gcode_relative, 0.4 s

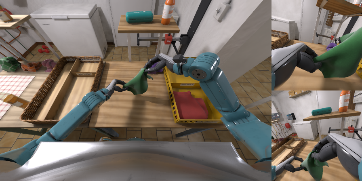R 450 -55 268, 0 77 -64, 100 0 0, 2, tips 16 40 123, 22 58 125, 5 56 124. L 453 59 110, 21 -79 -57, -97 -25 -1, 2, tips 16 -39 123, 21 -56 125, 4 -57 123. Base. Head 0 57. Camera 127 0 582, 54 0 -84, 0 -100 0

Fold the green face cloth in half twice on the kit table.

T1 G91 G1 X10.0 Y-14.3 Z-21.8 A-9.2 B0.0 C0.0 S0.0
T2 G91 G1 X9.2 Y17.9 Z4.5 A10.0 B1.5 C-2.7 S0.0
